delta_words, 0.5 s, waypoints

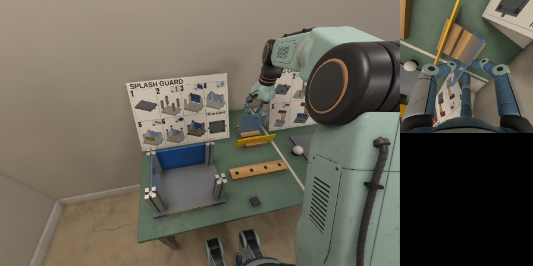R 245 434 510, 0 100 0, -20 0 98, 24, tips 0 -20 147, 17 10 147, -18 10 147. Base. Head -12 48. Camera 574, 0 74 67, 100 0 0

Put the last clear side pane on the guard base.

R down 8 close 6t500505500i496497500m505498500 E501500
